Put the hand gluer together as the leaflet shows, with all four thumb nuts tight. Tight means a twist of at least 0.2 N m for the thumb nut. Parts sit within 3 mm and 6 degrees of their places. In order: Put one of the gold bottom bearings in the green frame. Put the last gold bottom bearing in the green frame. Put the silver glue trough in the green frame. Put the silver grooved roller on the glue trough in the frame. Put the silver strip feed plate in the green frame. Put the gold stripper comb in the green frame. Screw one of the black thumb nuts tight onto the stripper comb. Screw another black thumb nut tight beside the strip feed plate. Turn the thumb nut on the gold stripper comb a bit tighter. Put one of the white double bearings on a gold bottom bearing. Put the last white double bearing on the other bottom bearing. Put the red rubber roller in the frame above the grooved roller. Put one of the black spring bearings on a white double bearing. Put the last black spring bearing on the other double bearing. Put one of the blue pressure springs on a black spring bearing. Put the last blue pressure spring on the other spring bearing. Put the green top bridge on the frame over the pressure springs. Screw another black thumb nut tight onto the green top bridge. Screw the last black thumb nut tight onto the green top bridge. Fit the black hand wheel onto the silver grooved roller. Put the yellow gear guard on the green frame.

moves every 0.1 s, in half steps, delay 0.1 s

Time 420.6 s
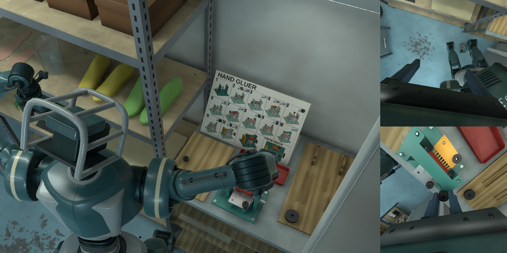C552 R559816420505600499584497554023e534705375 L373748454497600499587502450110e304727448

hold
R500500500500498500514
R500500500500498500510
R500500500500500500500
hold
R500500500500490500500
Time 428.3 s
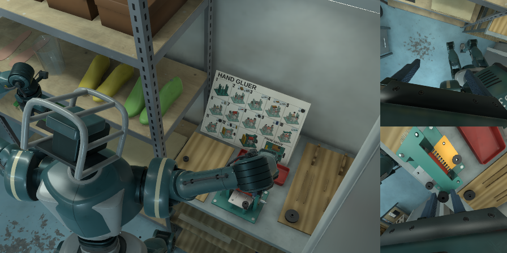C552 R559816421505600499580497560033e535707374 L373748454497600499587502450110e304727448

R500500497500402500500
R500500497500396500500
R500500500500394500500
R500500500500392500500
R500500500500392500500
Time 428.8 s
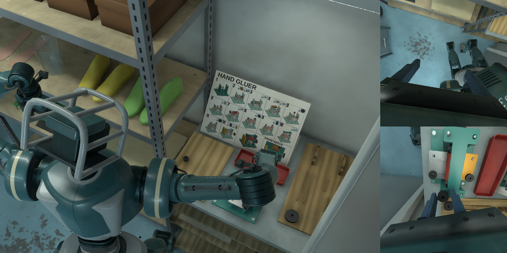C552 R557816424503600503496497600033e537713366 L373748454497600499587502450110e304727448

R500500500500392500500
R500500500500394500500e506524478
R499500498500394500500
R500500500500394500500
R500500500500394500500
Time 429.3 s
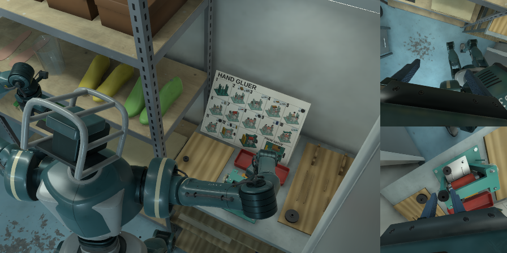C552 R554816423499600505413497550033e538719361 L373748454497600499587502450110e304727448

R500500500500392500500
R500500500500392500500
R500500500500394500500
R498500501500394500500
R498500501500392500500e505520489
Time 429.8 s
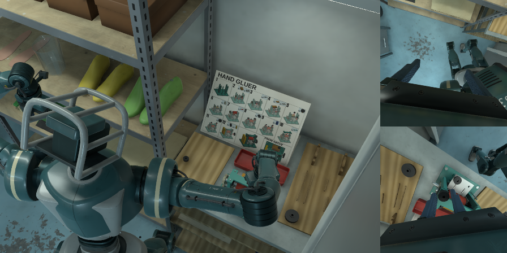C552 R552816421496600502411497454033e539722359 L373748454497600499587502450110e304727448

R500500500500392500500
R500500500500392500500
R500500500498394501500
R500500500500394500500
R501500502500394500500
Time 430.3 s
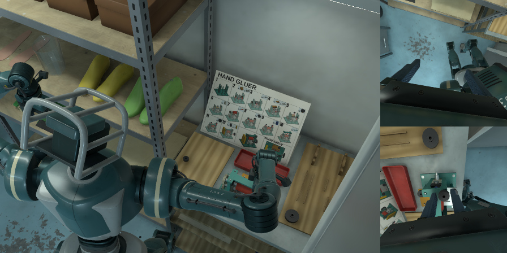C552 R554816418496600497492497400033e539726356 L373748454497600499587502450110e304727448

R500500500500392500500e502516493
R500500500500394500500
R500500500500394500500
R499500498500394500500
R500502497500416500500
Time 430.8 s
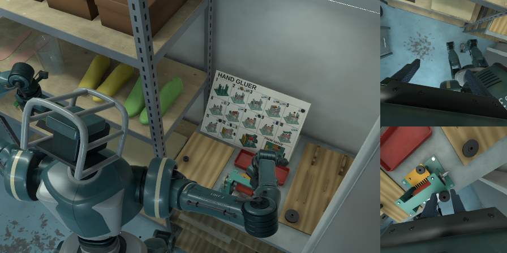C552 R557816417500600495580497440033e540729355 L373748454497600499587502450110e304727448

R502500499500458500500
hold
hold
R500500500500502500467
hold
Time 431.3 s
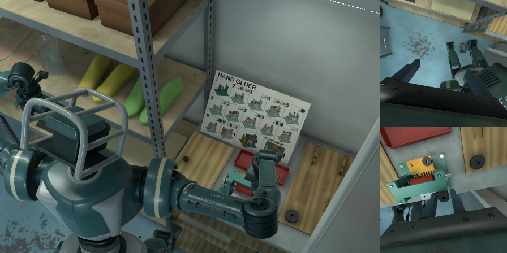C552 R558816418501600496589497455029e540729355 L373748454497600499587502450110e304727448

hold
hold
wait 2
R500500500500544500500
R500500500500590500500e500498503
R500500500500606500500
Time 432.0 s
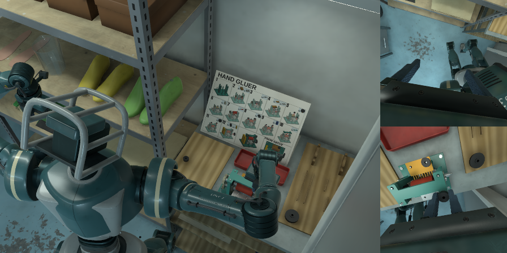C552 R557816417500600495577497436025e540729355 L373748454497600499587502450110e304727448

R500500500500606500500
R498500501500606500500
R498502501500606500500
R498502501500608500500e500494507
R498502501500608500500
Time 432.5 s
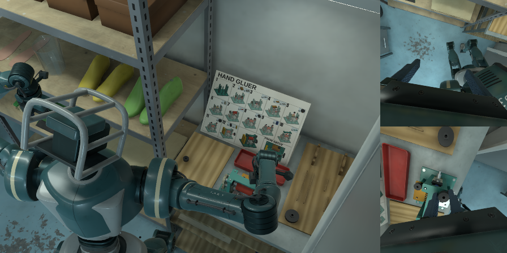C552 R554816417496600498488497401025e539726356 L373748454497600499587502450110e304727448

R498502501500608500500
R498502501500606500500
R500502503500606500500
R500500503500606500500
R500500503500608500500e500492507
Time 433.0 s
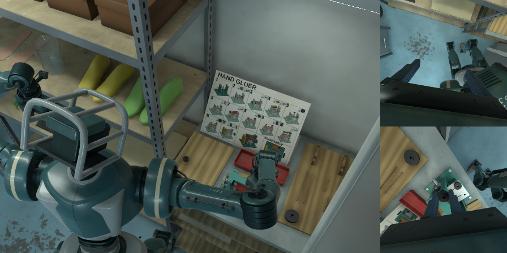C552 R552816420496600502409497458025e538722359 L373748454497600499587502450110e304727448

R500500503500608500500
R500500503500608500500
R500500503500606500500
R500500503500606500500
R500500503500606500500
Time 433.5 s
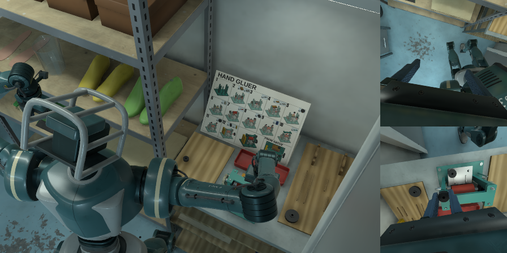C552 R554816423499600504416497554025e538718362 L373748454497600499587502450110e304727448

R501500502502606499500
R501500502502606499500
R501500502500608500500e496486515
R501500502500608500500
R501502502500608500500
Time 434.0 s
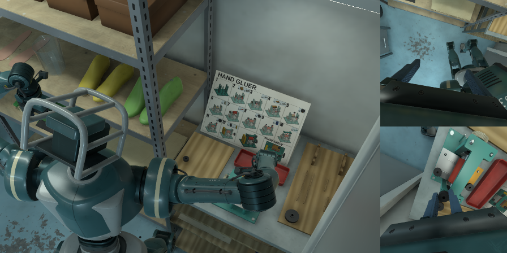C552 R557816423504600503501497600025e537713366 L373748454497600499587502450110e304727448

R501502502500606500500
R501502502500606500500
R503500500500598500500
R503500500500562500500
Re500498503
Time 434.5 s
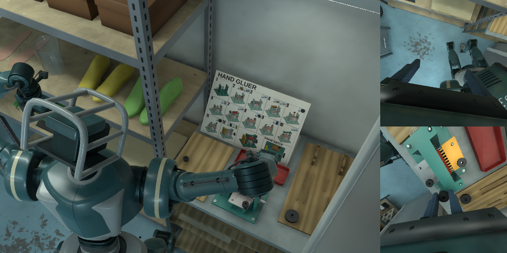C552 R559816421504600499581497558025e535707374 L373748454497600499587502450110e304727448

hold
hold
R500500500500500500514
R502500499500500500508
hold
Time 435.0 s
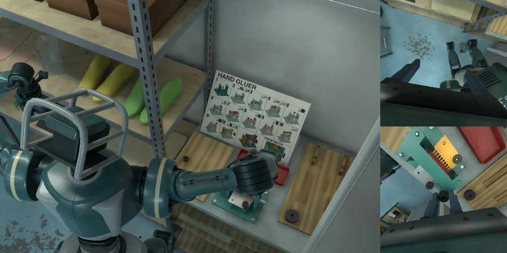C552 R559816421504600499584497554030e535707373 L373748454497600499587502450110e304727448

R500500500
R500500500500492500500
R500502500500454500500
R500502500500414500500
R500500500500398500500
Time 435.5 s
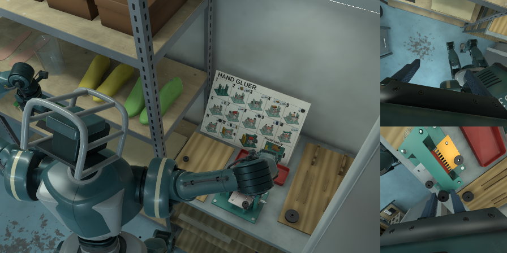C552 R559816422504600500569497573033e536710371 L373748454497600499587502450110e304727448

R500500500500394500500
R500500500500394500500
R500502500500392500500
R500502500500394500500e506524478
R500500500500394500500
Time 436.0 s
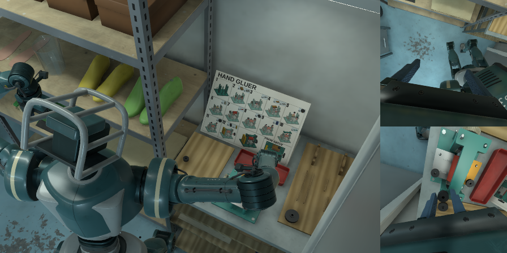C552 R557817424502600504476497597033e538716364 L373748454497600499587502450110e304727448

R500500500500394500500
R500500500500392500500
R500498500500392500500
R500498500500394500500
R500500500500394500500
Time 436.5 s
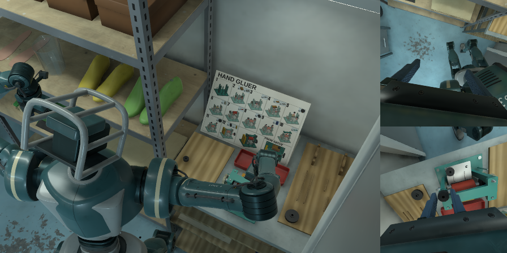C552 R553816423498600504405497531033e538720361 L373748454497600499587502450110e304727448

R500502500500392500500
R500500500500392500500e504520485
R500500500500394500500
R500500500501394502500
R500500500500394500500
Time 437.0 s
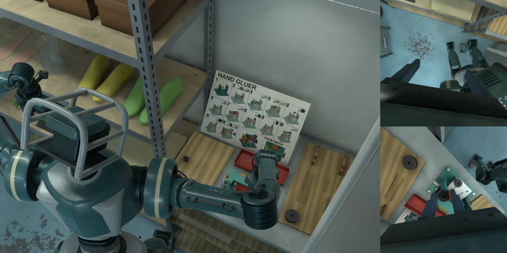C552 R552816420496600501423497437033e539725357 L373748454497600499587502450110e304727448

R500498500500394500500
R500500500498392501500
R500500500500394500500
R498500501500394500500
R500500500500394500500e501514492
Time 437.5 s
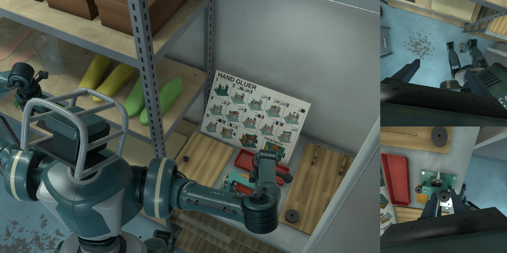C552 R555816417497600497512497401033e539727356 L373748454497600499587502450110e304727448

R500500500500392500500
R500500500500394500500
R500500500500402500500
R500500500500438500500
R500500500500478500500
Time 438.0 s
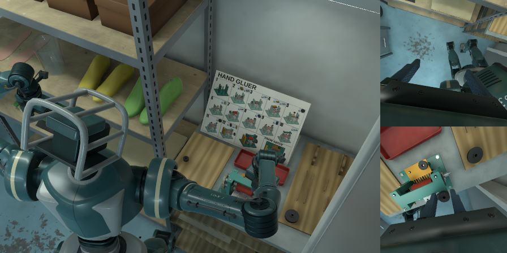C552 R558816418501600496587497451033e540729355 L373748454497600499587502450110e304727448

hold
hold
R500500500500500500467
hold
hold
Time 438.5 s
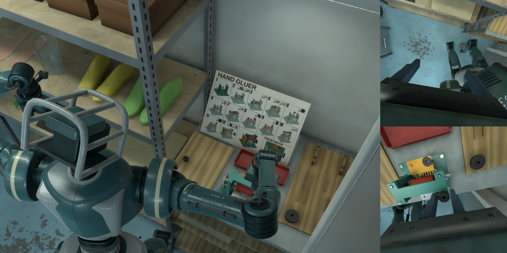C552 R558816418501600495589497455024e540729355 L373748454497600499587502450110e304727448

hold
hold
hold
R500500500500546500500
R500500500500590500500e501498502
R498500501500606500500
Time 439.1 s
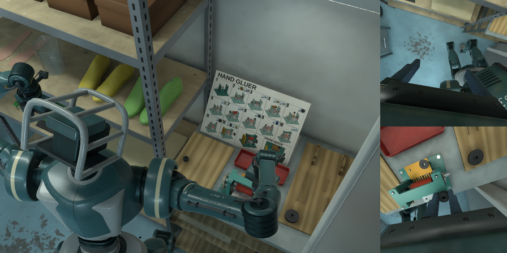C552 R557816417500600495570497429023e540729355 L373748454497600499587502450110e304727448

R498500501500606500500
R498500501500608500500
R498500501500606500500
R497500502500606500500
R497500502500606500500e500494507
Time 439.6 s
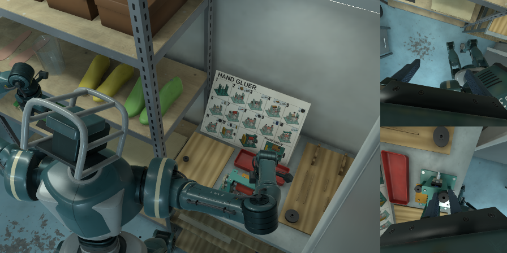C552 R554816417496600498477497403023e539726356 L373748454497600499587502450110e304727448

R497500502500608500500
R498500504500608500500
R498502504500606500500
R498502504500606500500
R498502504500606500500
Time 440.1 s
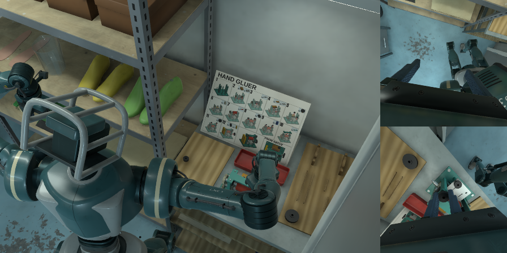C552 R552816420496600502406497467023e539722359 L373748454497600499587502450110e304727448

R499502506500606500500e499492508
R501502504500608500500
R501500504500606500500
R501500504500608500500
R501500504500606500500
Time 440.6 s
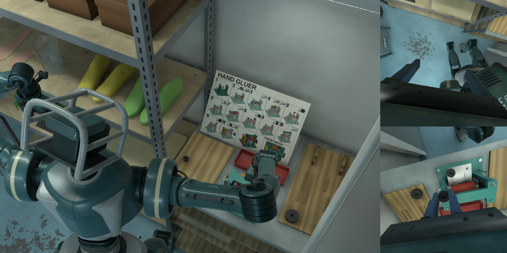C552 R554816423500600504422497563023e538719362 L373748454497600499587502450110e304727448

R501500504500606500500e499486513
R502500503500606500500
R502500503500608500500
R502500503499608498500
R502500503499608498500
